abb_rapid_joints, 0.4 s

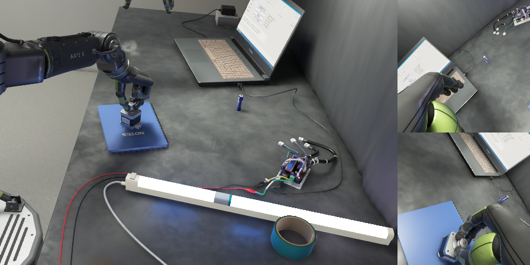R joints 89 28 -101 88 79 -42 17, 547 -20 71, 0 0 -100, 66 75 0, 7, tips 15 37 123, 23 58 125, 5 58 124, -10 43 56, -22 42 51. L joints 79 36 -50 94 53 -98 41, 574 200 259, 0 0 -100, -100 0 0, 96, tips 15 12 123, 21 -106 124, 4 -106 125, -13 -107 122, -28 -104 102. Torso joints 325. Camera 614 -959 644, 10 82 -56, 99 -5 11
T_ROB_R: MoveAbsJ [89.0,27.8,-100.9,88.3,79.0,-42.4,17.0], vmax, fine, tool0;
T_ROB_R: g_MoveTo 6.7;
T_ROB_R: Set_thumb [15.3,36.6,122.7];
T_ROB_R: Set_index [23.2,58.2,124.5];
T_ROB_R: Set_middle [5.3,58.2,123.8];
T_ROB_R: Set_ring [-10.1,43.3,55.7];
T_ROB_R: Set_little [-21.9,42.1,51.0];
T_ROB_L: MoveAbsJ [78.7,36.5,-49.6,94.3,53.3,-97.9,41.4], vmax, fine, tool0;
T_ROB_L: g_MoveTo 96.0;
T_ROB_L: Set_thumb [15.0,12.0,123.1];
T_ROB_L: Set_index [21.1,-105.6,124.2];
T_ROB_L: Set_middle [4.0,-106.2,125.3];
T_ROB_L: Set_ring [-12.6,-106.9,121.5];
T_ROB_L: Set_little [-28.2,-104.4,102.2];
Set_torso [325.5];

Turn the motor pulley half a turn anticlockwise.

T_ROB_R: MoveAbsJ [83.2,25.9,-92.1,76.3,103.6,-50.3,-31.3], vmax, fine, tool0;
T_ROB_R: g_MoveTo 0.0;
T_ROB_R: Set_thumb [15.3,51.4,116.7];
T_ROB_R: Set_index [22.3,51.2,121.6];
T_ROB_R: Set_middle [5.6,51.8,121.1];
T_ROB_R: Set_ring [-10.2,43.0,55.6];
T_ROB_R: Set_little [-21.5,42.1,51.1];
T_ROB_L: MoveAbsJ [79.1,36.3,-49.6,94.1,53.5,-98.2,41.3], vmax, fine, tool0;
Set_torso [324.4];
